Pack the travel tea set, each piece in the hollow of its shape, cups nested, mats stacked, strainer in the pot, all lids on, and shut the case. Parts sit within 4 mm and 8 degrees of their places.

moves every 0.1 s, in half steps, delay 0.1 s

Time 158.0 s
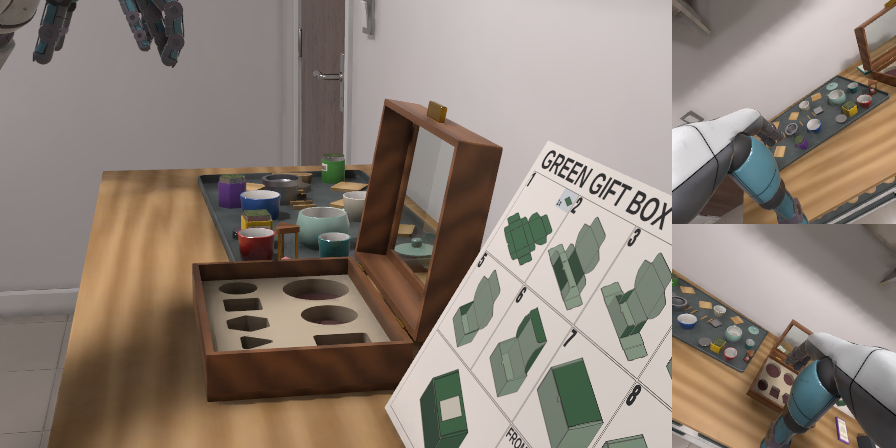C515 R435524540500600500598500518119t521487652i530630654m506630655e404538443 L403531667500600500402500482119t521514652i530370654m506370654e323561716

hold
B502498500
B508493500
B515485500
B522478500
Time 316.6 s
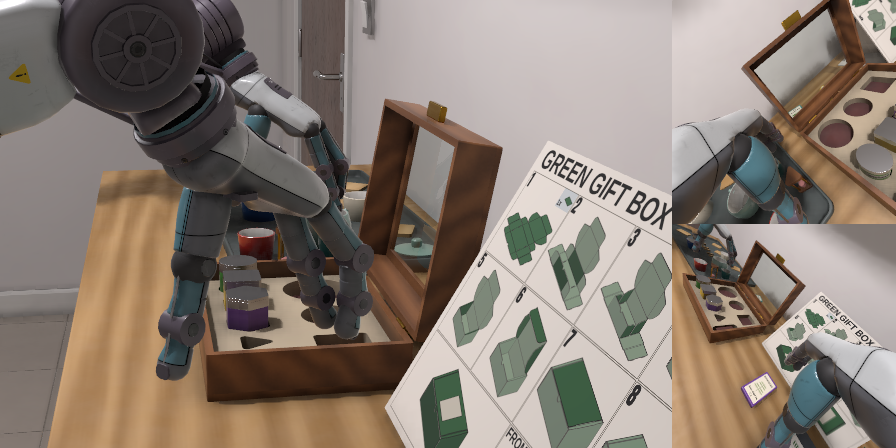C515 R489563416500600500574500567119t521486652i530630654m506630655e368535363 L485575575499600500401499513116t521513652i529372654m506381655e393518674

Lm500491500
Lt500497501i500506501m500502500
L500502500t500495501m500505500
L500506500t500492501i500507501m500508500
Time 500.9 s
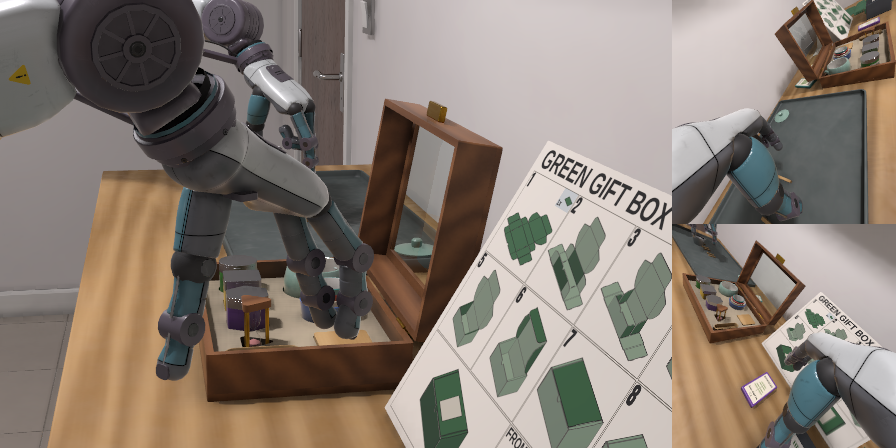C515 R489563416500600500574500567119t521486652i530630654m506630655e368536363 L481578645502600499417502556056t521494653i521390655m508445592e352519696

L493502590e478510507
L493500590
L493500590
L493508584e489508504
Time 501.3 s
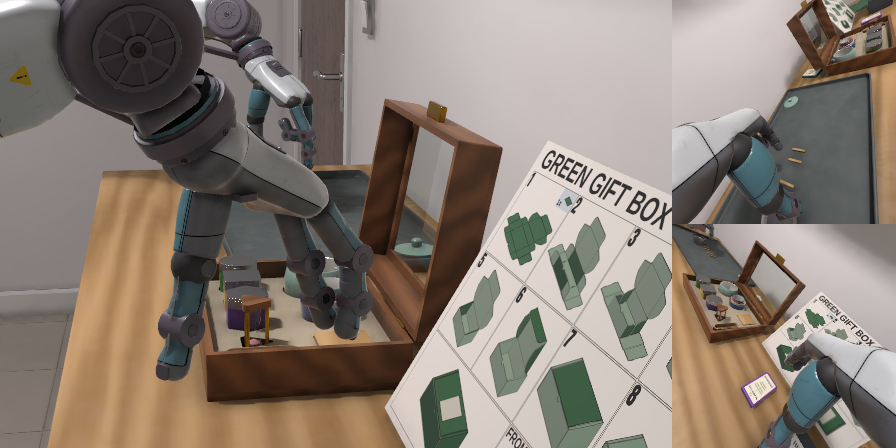C515 R489563416500600500574500567119t521486652i530630654m506630655e368536363 L479578664502600499417502556056t521494653i521390655m508445592e347522698

L495518573
L497536546
L500554518
L500552503
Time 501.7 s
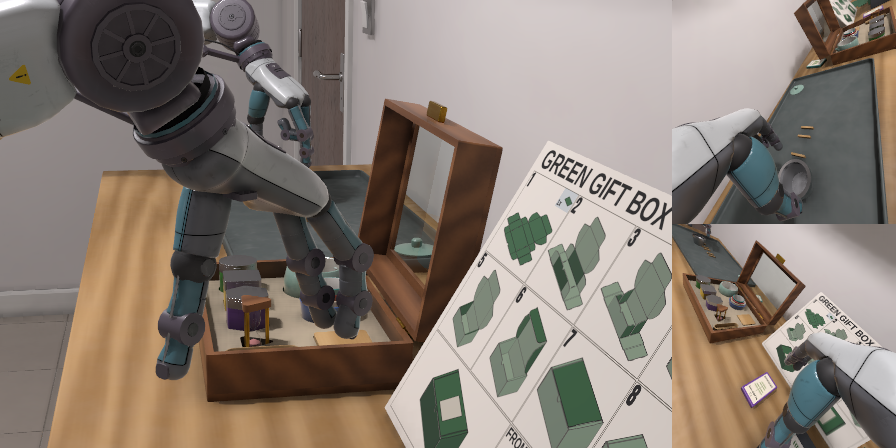C515 R489563416500600500574500567119t521486652i530630654m506630655e368536363 L478582679502600498417502556056t521494653i521390655m508445592e346524698

L500536500e500504500
L500516500
L500504500
hold
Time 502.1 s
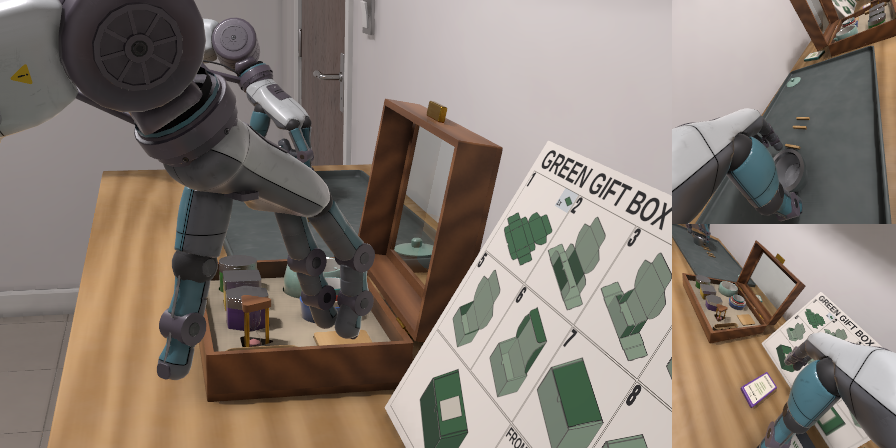C515 R489563416500600500574500567119t521486652i530630654m506630655e368536363 L478590680502600499417502556056t521494653i521390655m508445592e346526698

hold
L500502497
L500504497t500498500i500502500
Lt500495500i500505500
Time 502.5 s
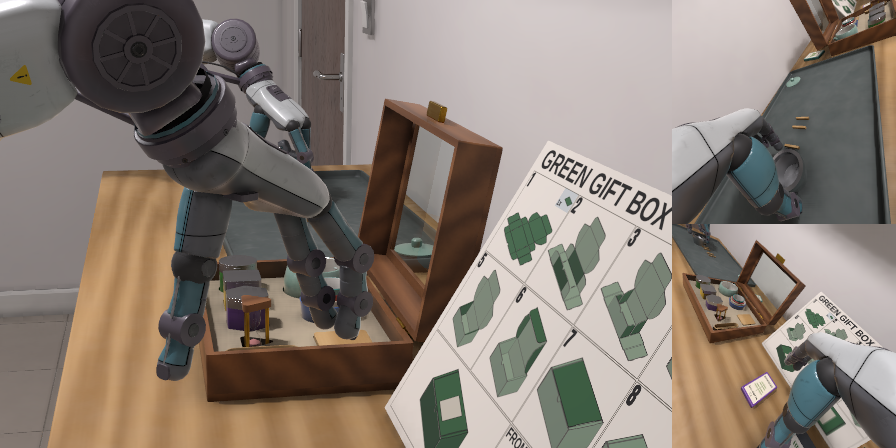C515 R489563416500600500574500567119t521486652i530630654m506630655e368536363 L478591680502600499417502556056t521494653i521390655m508445592e346526698

hold
Lt500496500i500505500
Lt500496500i500505500
Lt500496500i500505500
Lt500496500i500505500
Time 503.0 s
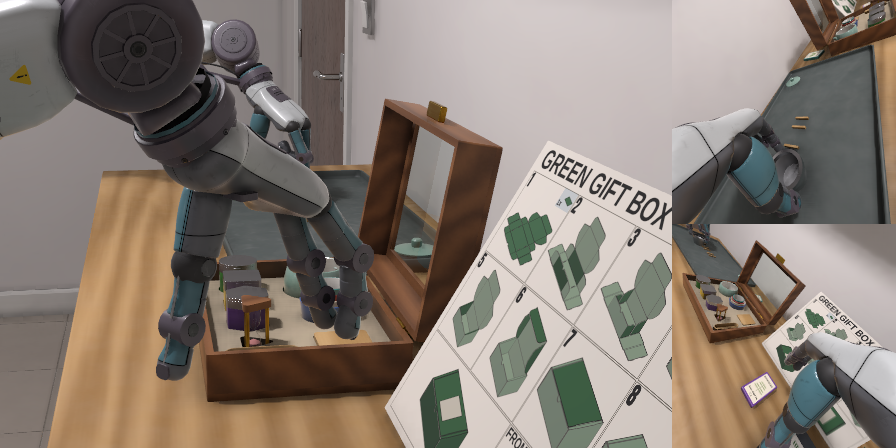C515 R489563416500600500574500567119t521486652i530630654m506630655e368536363 L478591680502600499417502556047t522488653i521397655m508445592e346526698

Lt500499500i500501500
Lt500496500i501504500m500500499
Lt500492500i501508500m500501496
Lt500491500i501509500
Lt501490499i501510499m500500496
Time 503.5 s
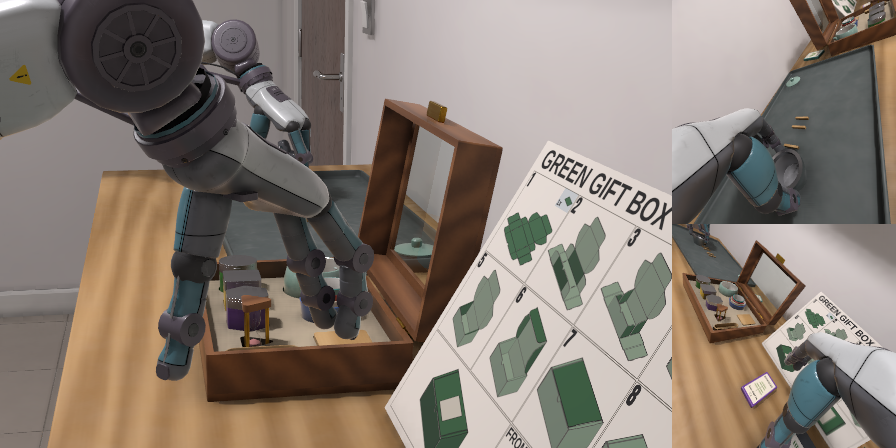C515 R489563416500600500574500567119t521486652i530630654m506630655e368536363 L478591680502600499417502556043t521486653i521400655m508446590e346526698

Lt501490499i501510499m500500496
Lm500500496
Lm500500496
hold
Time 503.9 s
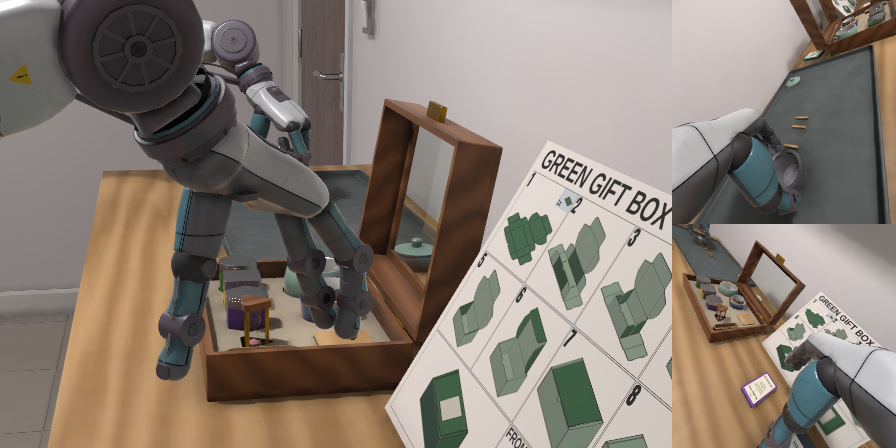C515 R489563416500600500574500567119t521486652i530630654m506630655e368536363 L478591680502600499417502556042t521486653i522401655m508446585e346526698

Lm500500496
L500498500
L500482500m500499497
L500460500
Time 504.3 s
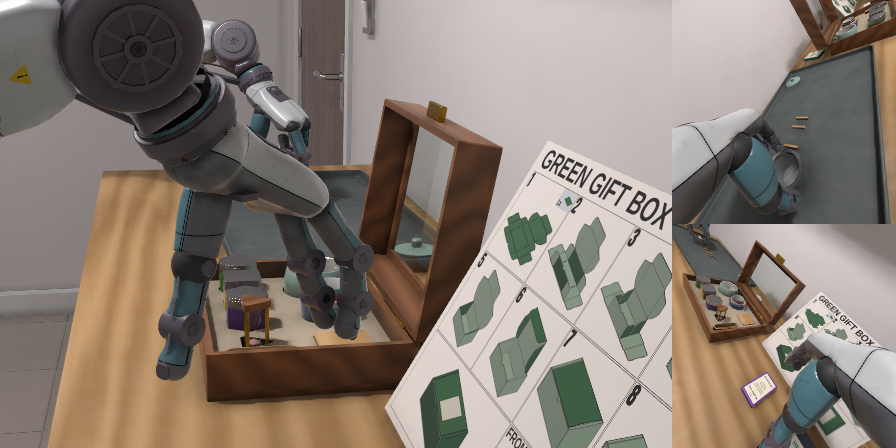C515 R489563416500600500574500567119t521486652i530630654m506630655e368536363 L478591680502600499417502556043t522486653i522401655m508446581e346526698

L500436497
L501422493e500474497
L503436473
L502458449m500499499
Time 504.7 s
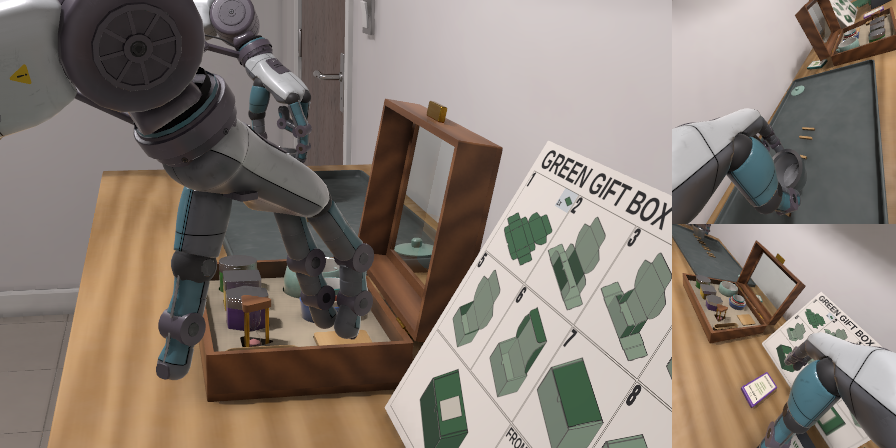C515 R489563416500600500574500567119t521486652i530630654m506630655e368536363 L478577678502600499417502556043t522486653i522401655m508445580e346523698

L505482427
L509492414e512486495
L507498410
L507498410
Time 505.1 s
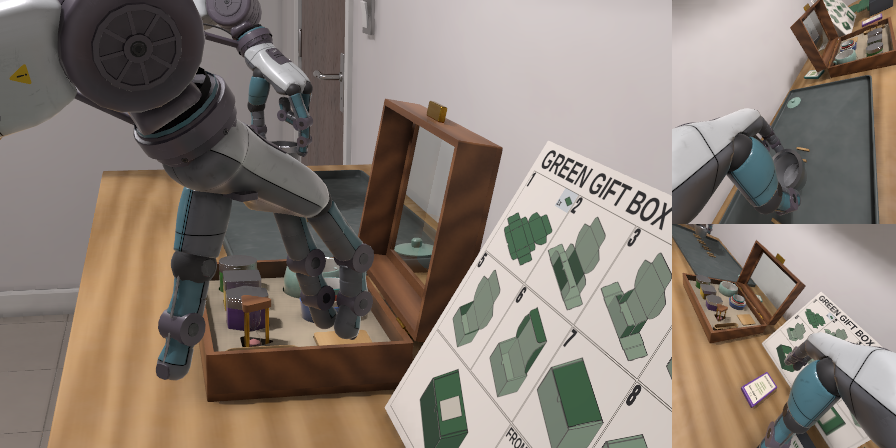C515 R489563416500600500574500567119t521486652i530630654m506630655e368536363 L480573662501600499417502556044t522486653i522401655m508444579e347520697

L506500409e521486492
L507498410
L506498412
L506498409e529482488
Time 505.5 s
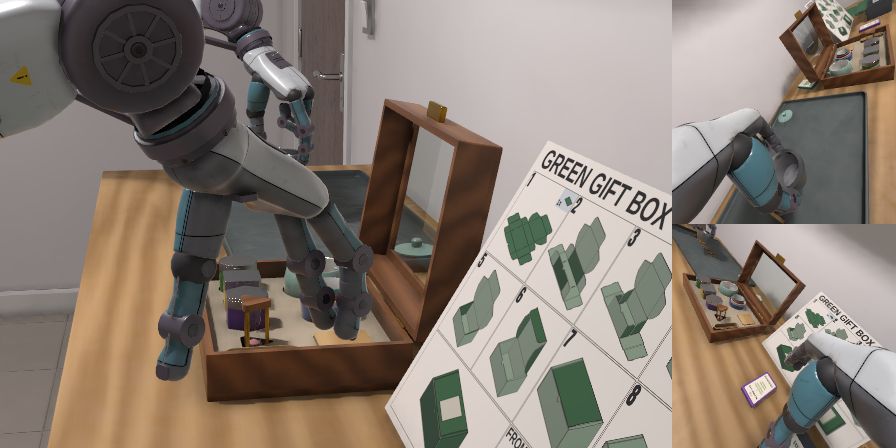C515 R489563416500600500574500567119t521486652i530630654m506630655e369536363 L481573643501600499417502556044t522486653i522401655m508444579e352517696

L506500409
L507498410e537478482
L506502409
L506498409
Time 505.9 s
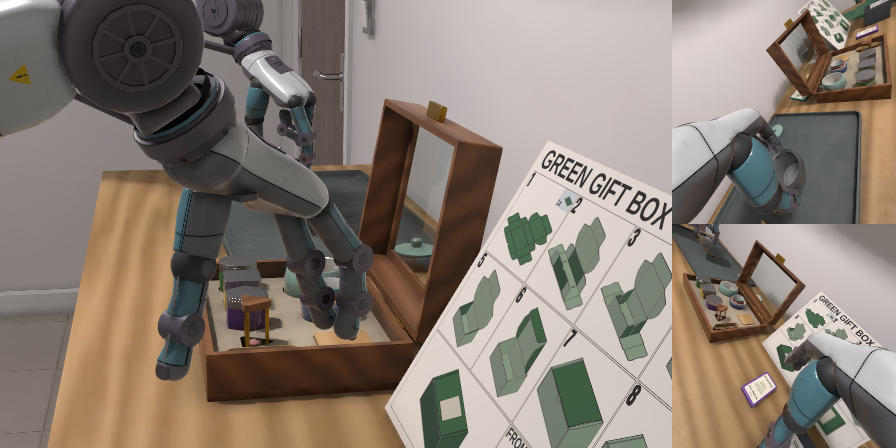C515 R489564416500600500574501567119t521486652i530630654m506630655e368535363 L482573623501600499417502556043t522486653i522401655m508444579e359513692

L507498410e542476476
L507498413
L507498410e546476472
L506500409
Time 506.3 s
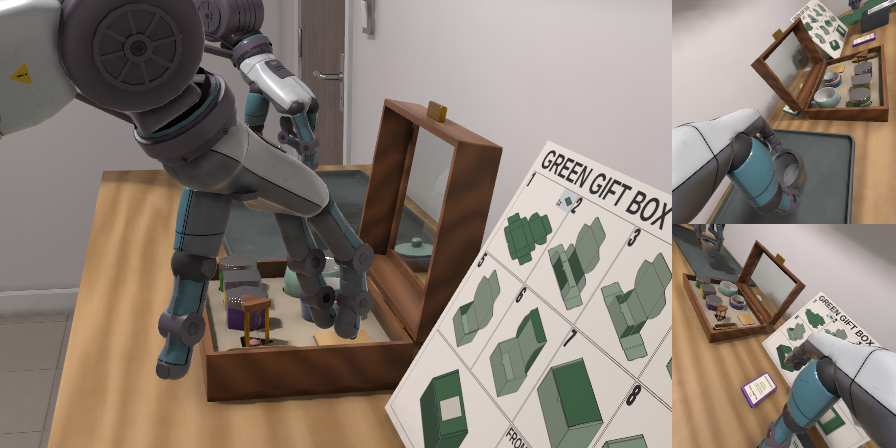C515 R489563416500600500574500567119t521486652i530630654m506630655e368536363 L483572603501600499417502556043t522486653i522401655m508444579e369508687

L506500409e550476464
L507500410
L510498410e551474457
L510498410
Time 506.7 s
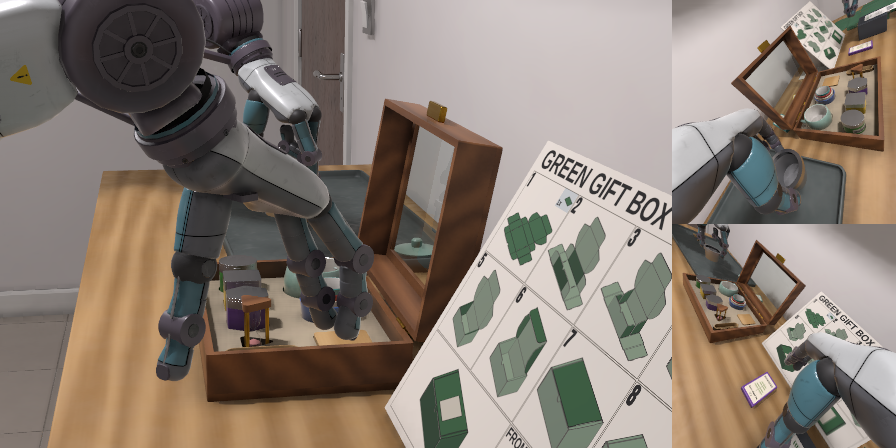C515 R489563416500600500574501567119t521486652i530630654m506630655e368535363 L485572583501600499417502556043t522486653i522401655m508444579e380503679

L514498411e554478451
L519500412
L519500412e555482444
L519502412
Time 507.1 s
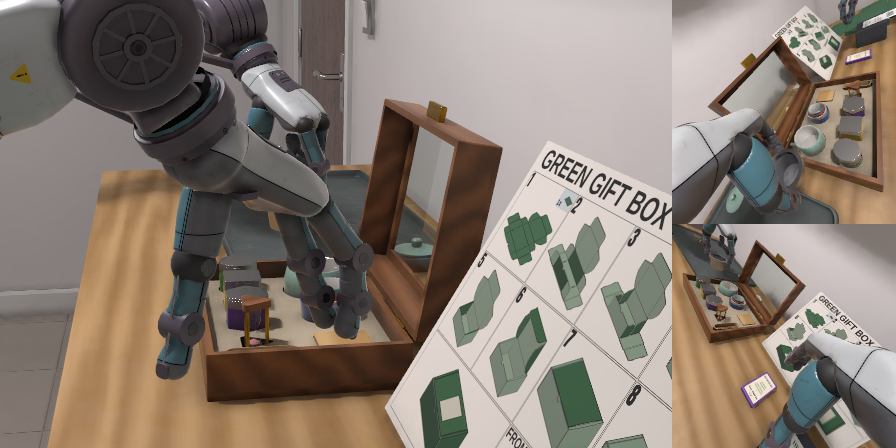C515 R489563416500600500574501567119t521486652i530630654m506630655e368536363 L488572564501600499417501556043t522486653i522401655m508444579e392498668

L529502416498500499500e554486438
L536506423
L534514440
L526526462
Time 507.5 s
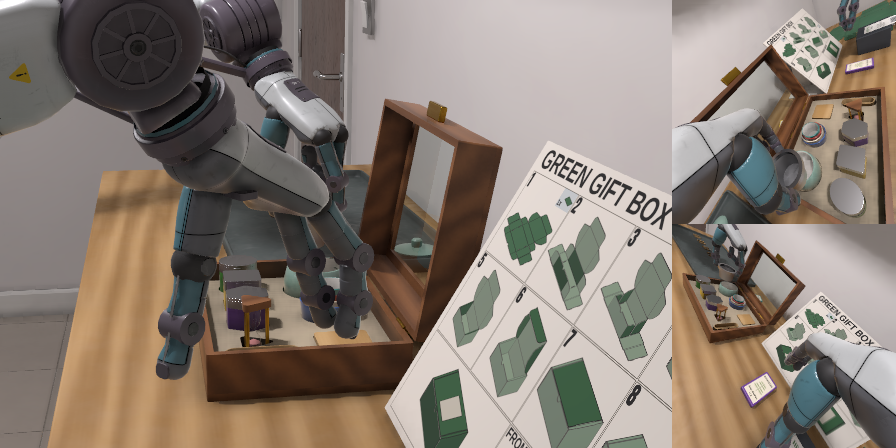C515 R489563416500600500574500567119t521486652i530630654m506630655e368535363 L494573546501600499417502556043t522486653i522401655m508444579e404496654

L516530482
L504528495t502490499e508506491
L499518502
hold
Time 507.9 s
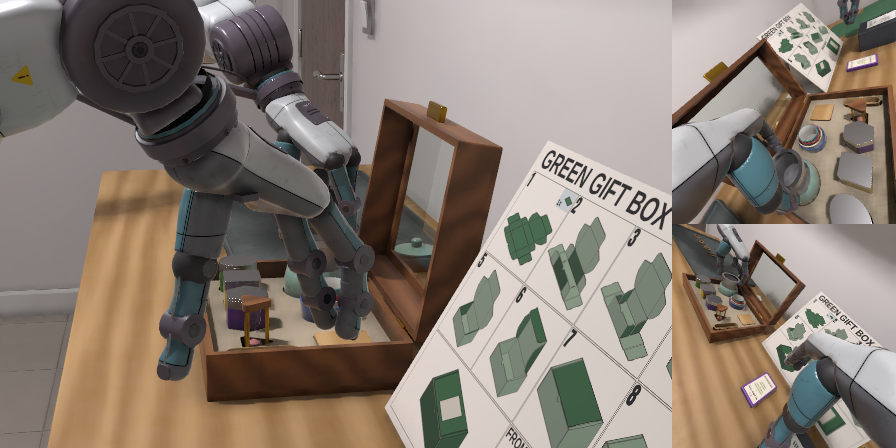C515 R489564417500600500574501567119t521486652i530630654m506630655e368536363 L497580543501600499417502556043t522486653i522401655m508444579e409498649

hold
hold
hold
L500504500
L500510500
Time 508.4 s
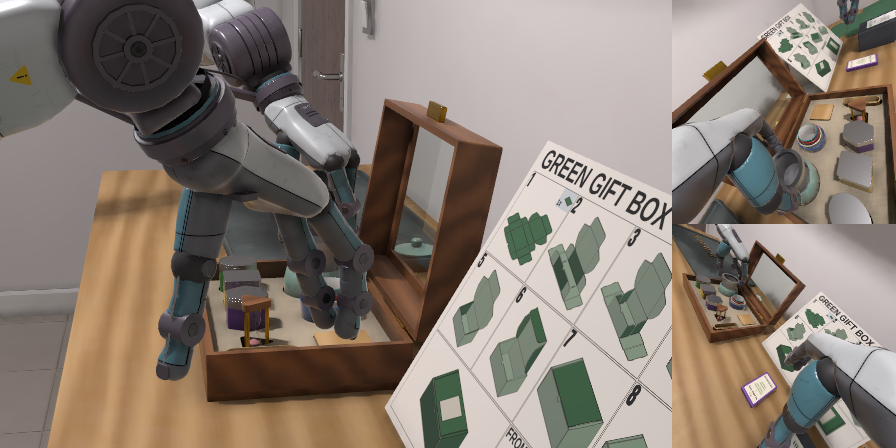C515 R489563416500600500574500567119t521486652i530630654m506630655e368536363 L497579543502600499417502556043t523486653i522401655m508444579e409498649

L500512500
L500512500
L500512500t500490500
L500512500
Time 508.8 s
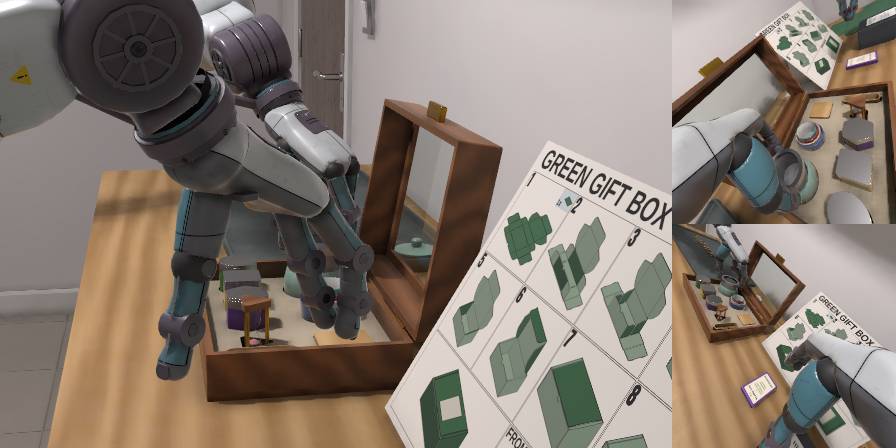C515 R489563416500600500574500567119t521486652i530630654m506630655e368536363 L497582542502600499417502556043t523486653i522401655m508444579e410500649

L500512500
L500510500
L500510500
L500508500
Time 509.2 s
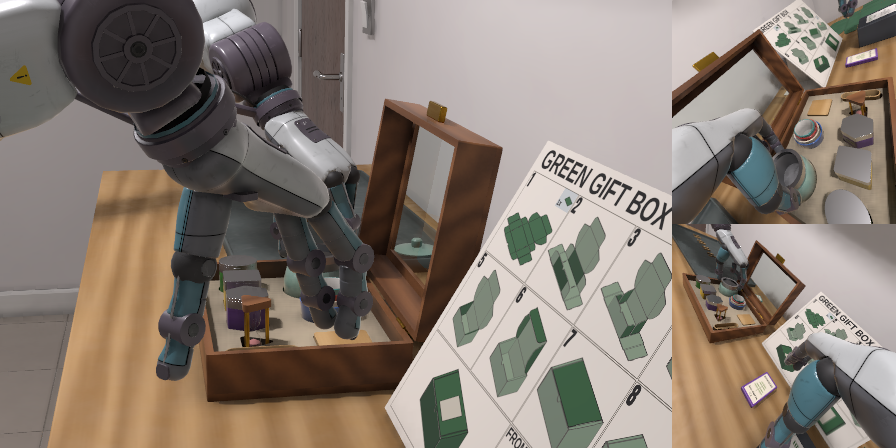C515 R489563416500600500574500567119t521486652i530630654m506630655e368536363 L497584542502600499417502556043t522486653i522401655m508444579e410501649

L500506500
L500506500
hold
L500504500
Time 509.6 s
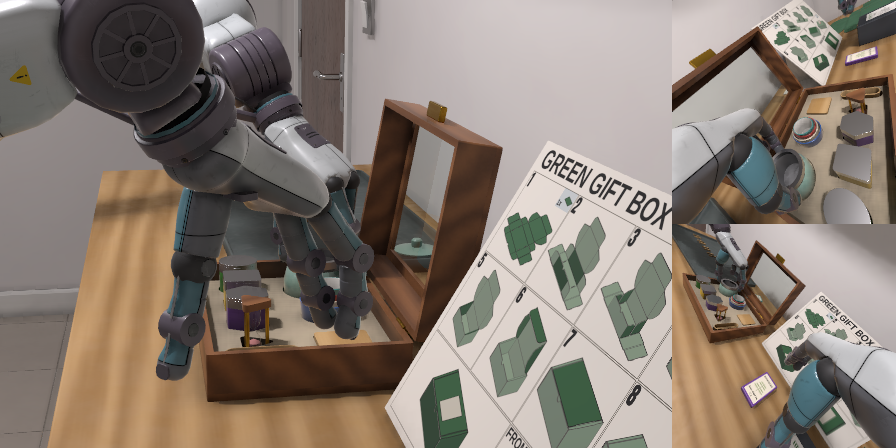C515 R489563416500600500574500567119t521486652i530630654m506630655e368536363 L497586543502600499417502556043t522486653i522401655m508444579e410502649

L500504500
L500504500
L500504500
L500506500
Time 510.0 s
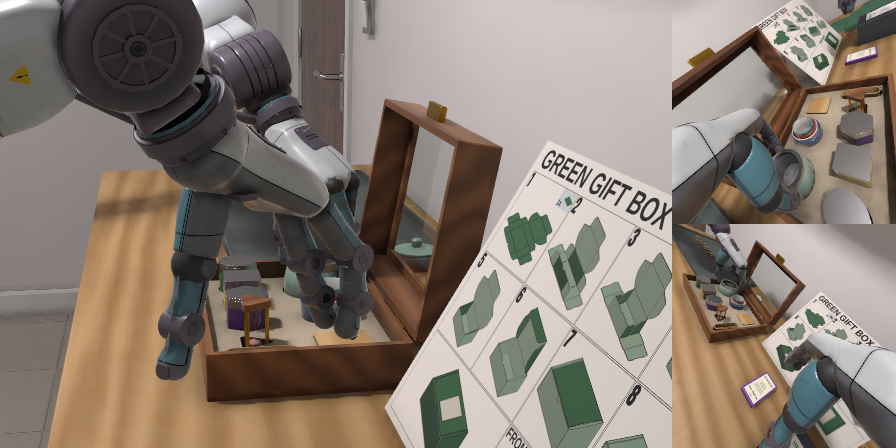C515 R489563416500600500574500567119t521486652i530630654m506630655e368536363 L497586542502600498417502556043t522486653i522401655m508444579e411502649

hold
L500500500
hold
hold
hold
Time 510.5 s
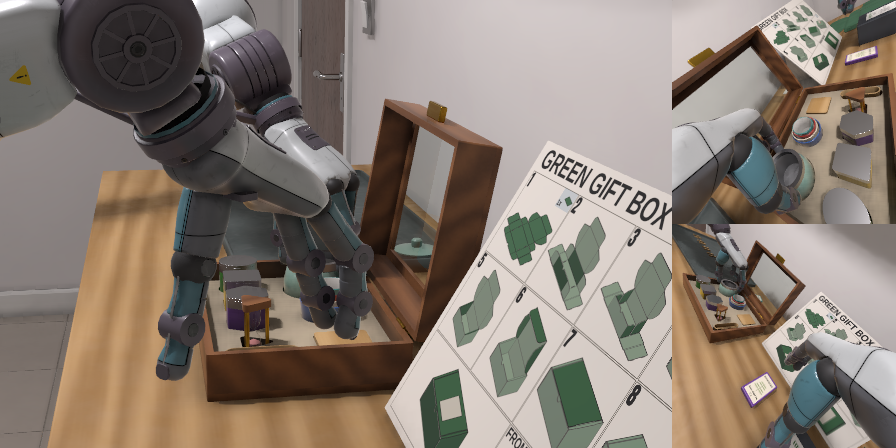C515 R489563416500600500574500567119t521486652i530630654m506630655e368536363 L497586542502600499417502556043t522486653i521401655m508444579e411502649

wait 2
Lt500492500i501507500
Lt500497500i500503500
Lt500501500i500499500
hold
Lt500501500i500499500
Lt500501500
Lt500503500i500497500
Lt500506500i500493500m500501503
Lt500504500i500494500m500501507
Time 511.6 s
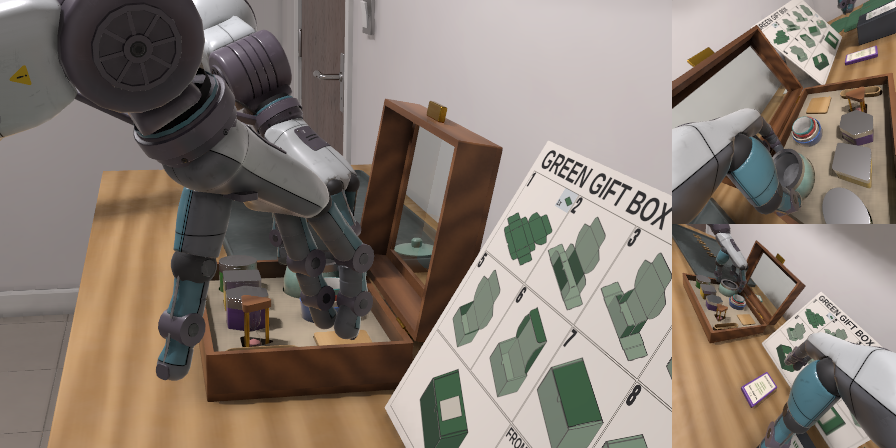C515 R489563416500600500574500567119t521486652i530630654m506630655e368536363 L497587542502600499417502556048t522489653i521398655m508444579e411502649

Lm500500507
Lt499500500m500500508
Lm500500507
Lm500501506
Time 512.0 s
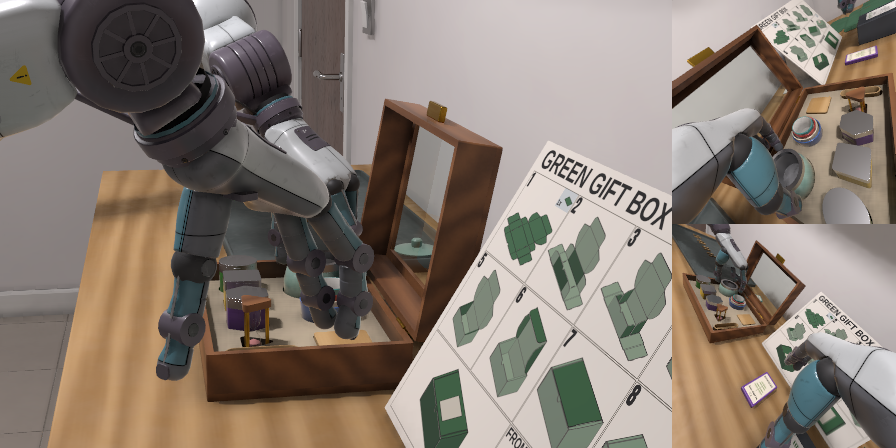C515 R489563416500600500574500567119t521486652i530630654m506630655e368536363 L497587542502600499417502556053t521492653i521393655m508445588e411502649

hold
hold
L500490500
L500478500
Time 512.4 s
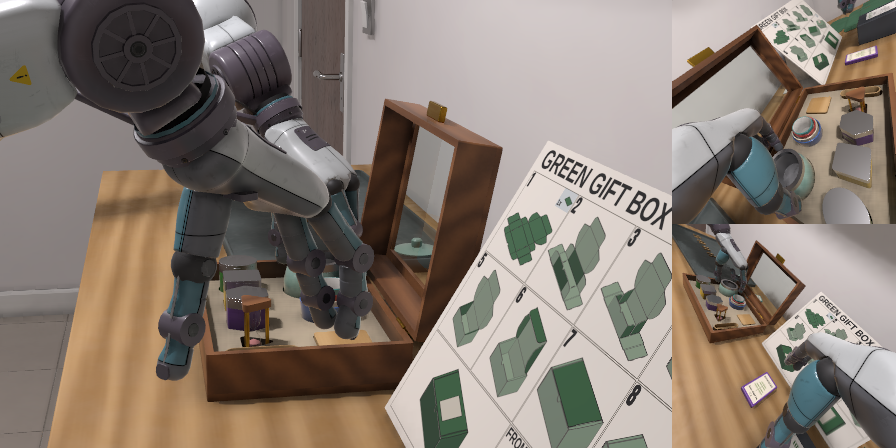C515 R489563416500600500574500567119t521486652i530630654m506630655e368536363 L497587542502600499417502556052t521492653i521393655m508446593e411502649

L497466503
L494462510
L486466522502500501500
L478476531e475482523
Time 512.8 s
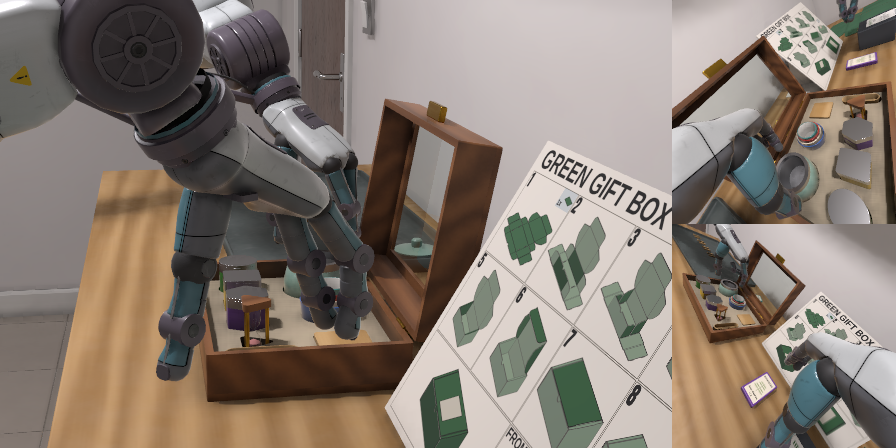C515 R489563416500600500574500567119t521486652i530630654m506630655e368536363 L496579544502600499417502556052t521492653i521393655m508446593e409500651

L477484533500500503500
L478488528500500503500
L483492522
L488494516502500501500
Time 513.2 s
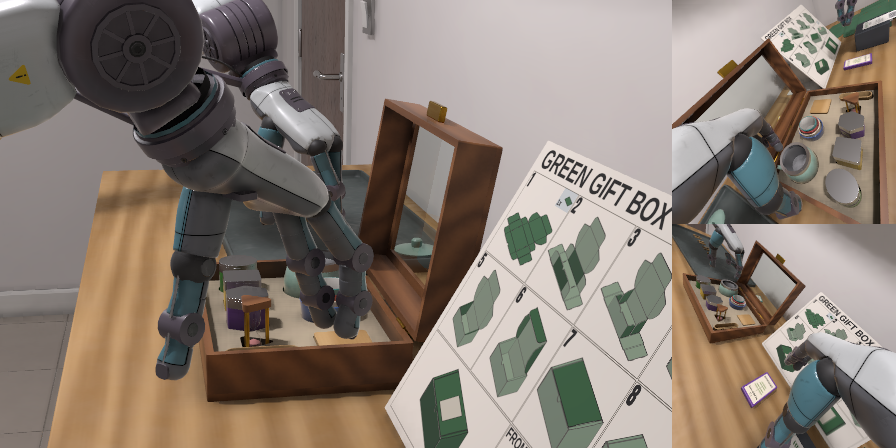C515 R489563416500600500574500567119t521486652i530630654m506630655e368536363 L491576551500600499417501556052t521492653i521393655m508446593e403498656

hold
hold
hold
Li500499500
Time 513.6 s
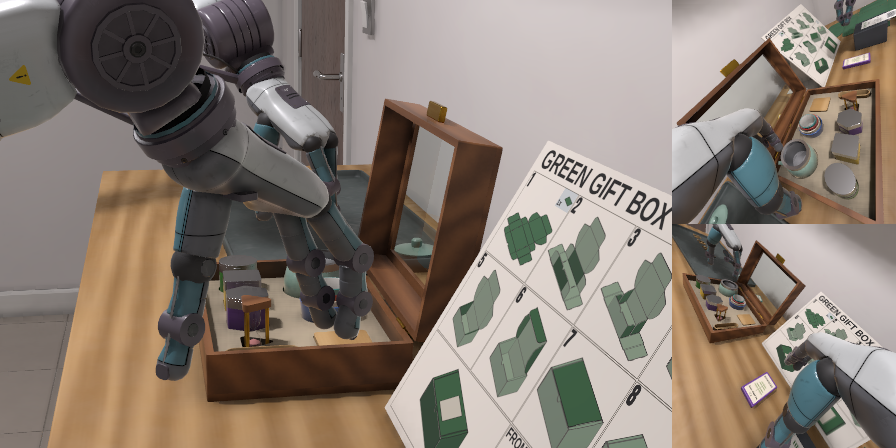C515 R489563416500600500574500567119t521486652i530630654m506630655e368536363 L490575552500600500417500556052t521492653i521393655m508446593e402498658

Lt500505501i500493501
Lt500513500i500486500
Lt500518499i500485499
Lt501516498i501486498
hold
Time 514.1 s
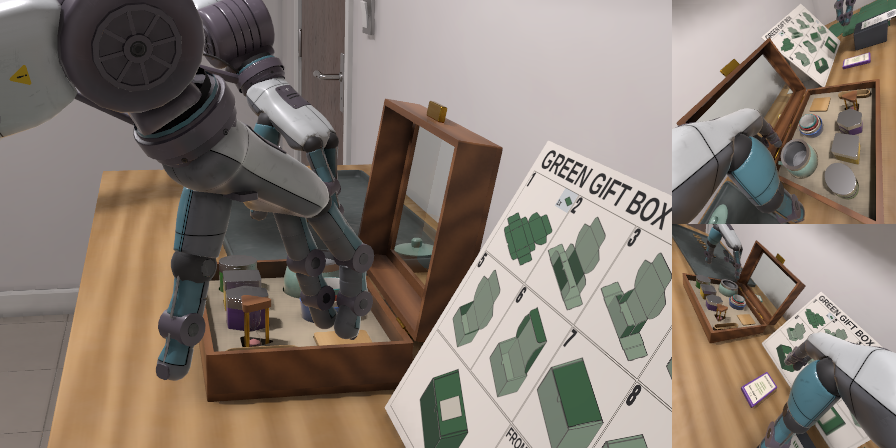C515 R489563416500600500574500567119t521486652i530630654m506630655e368536363 L490575552500600500417500556072t521504654i521379655m508446593e402498658

Li500496499
hold
hold
L498498517t500497501i500504501
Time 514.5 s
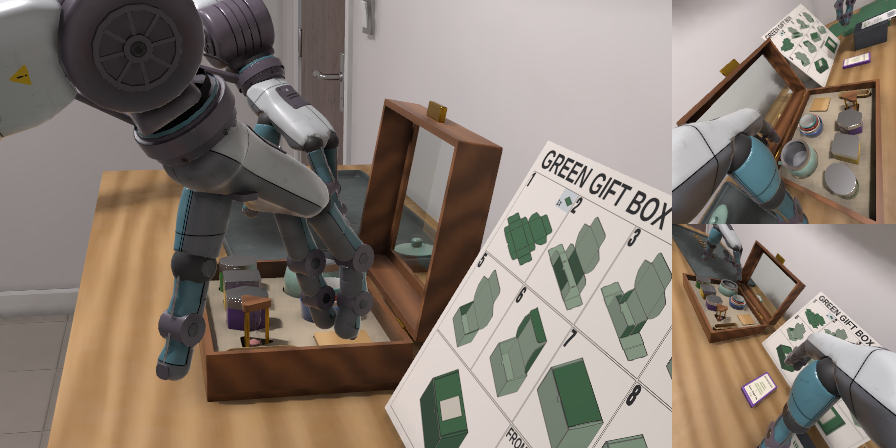C515 R489563416500600500574500567119t521486652i530630654m506630655e368536363 L490575552500600500417500556085t522513652i521371653m508446593e402498658

L495498536t500494501i500506502
L491500556t500491501i500508501e470506535
L487500569t500490501i500509501
L489498573t499490500i500510500
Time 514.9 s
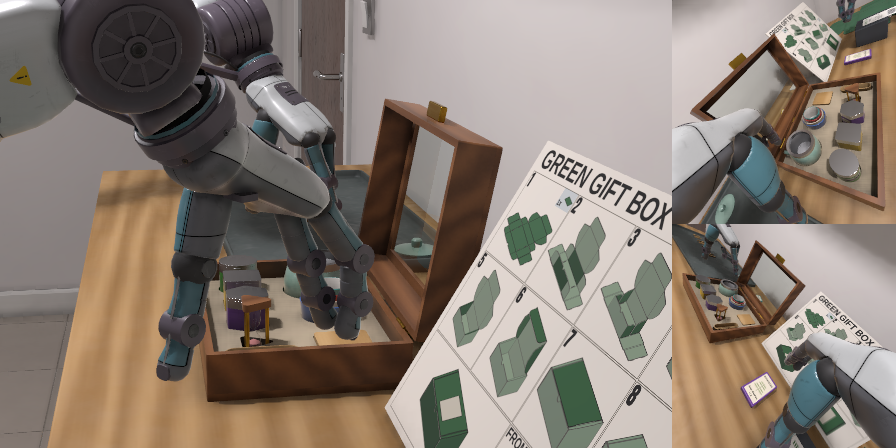C515 R489563416500600500574500567119t521486652i530630654m506630655e368536363 L489575561500600500417500556073t522505653i522379655m508446593e398499663

L493502571t500490500i500510500e460512539
L506502566t500490500i500510500
L519502560t500491499i500510497
L534506552t500491495i500510491
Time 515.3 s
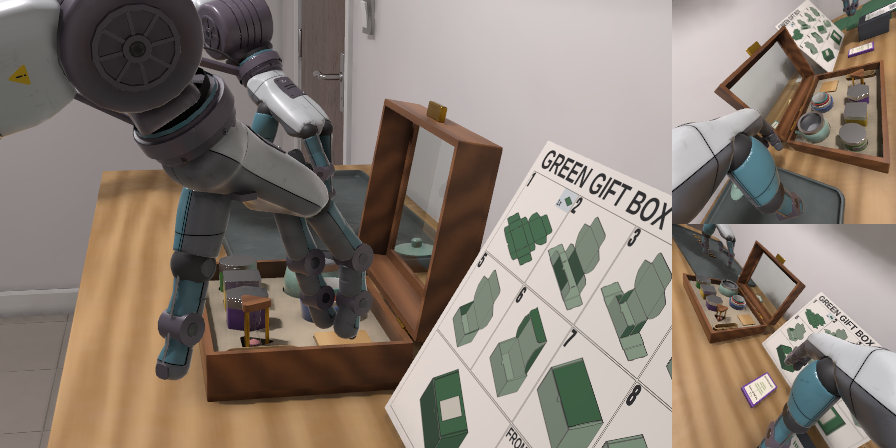C515 R489563416500600500574500567119t521486652i530630654m506630655e368536363 L489575576500600499417501556054t522493654i522392655m508446593e389502672

L550508544t501490488i502510486e511514496
L559508539t502490484i503509484
L565508536t502493487i503509490
L567510535t501494491i502509495e530518481
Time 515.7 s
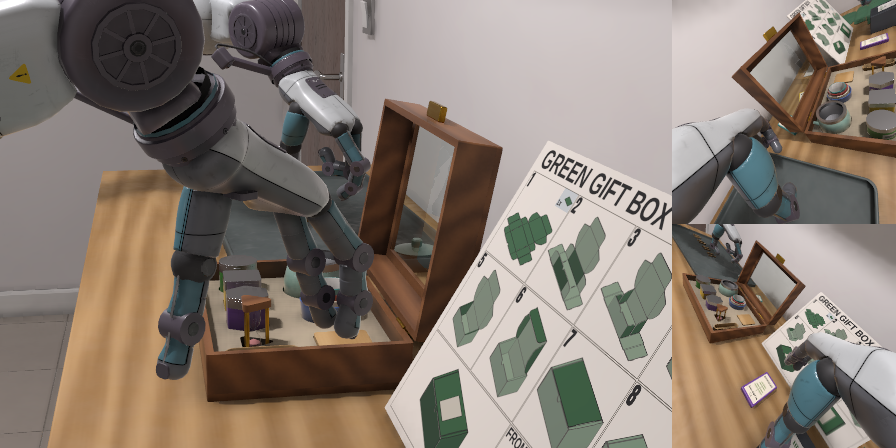C515 R489563416500600500574500567119t521486652i530630654m506630655e368536363 L500577585500600499417500556032t524479640i524407638m508446593e390506672

L567508535t500492496i501509499
L567506535t500490498
L566506537t500501500i500502499
L565506536t501497498i501506497m500500497e532518475
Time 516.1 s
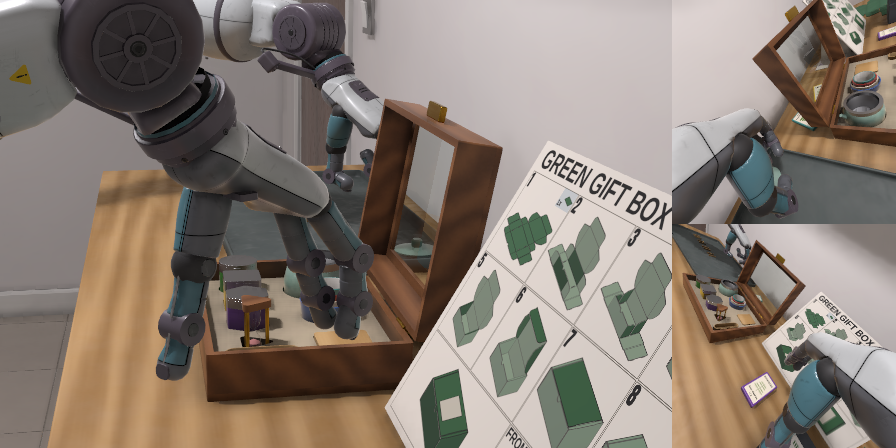C515 R489563416500600500574500567119t521486652i530630654m506630655e368536363 L514578593499600499417500556018t524470634i526417635m508446593e397511668

L563508534t500504499i500501500m500500501
L562510533t500499500m500500501
L557518532t500497501
L545530524e527524476
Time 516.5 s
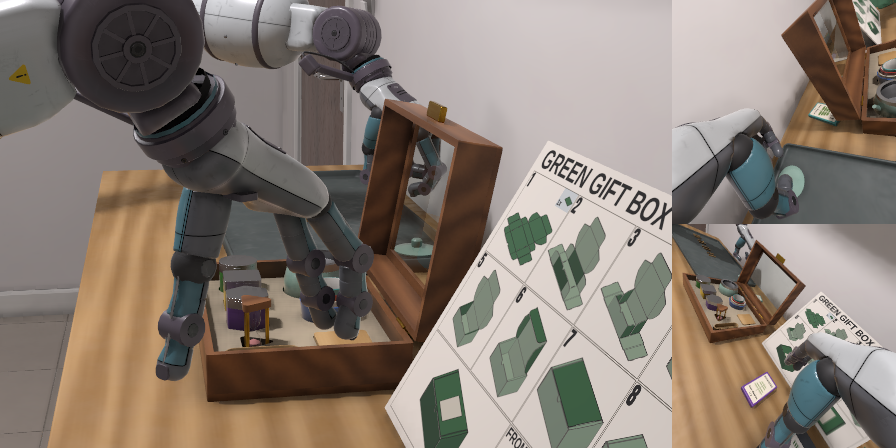C515 R489563416500600500574500567119t521486652i530630654m506630655e368535363 L528580601499600499417500556019t524471633i526418635m508446593e404516663

L529544518t500498499i500502499
L513554509t500498499i500499500
L505552504
L499544502
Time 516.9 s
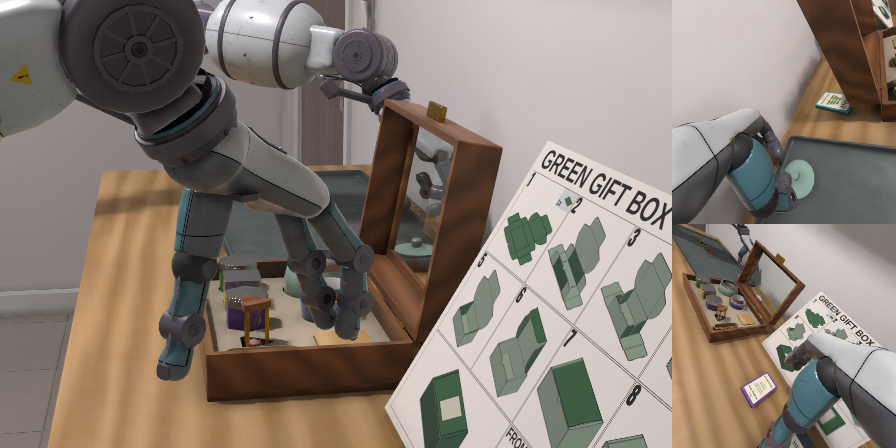C515 R489563416500600500574500567119t521486652i530630654m506630655e368536363 L534590604499600499417500556015t524467633i526418635m508446593e408523659

L500530500e500506500
L500516500
hold
hold
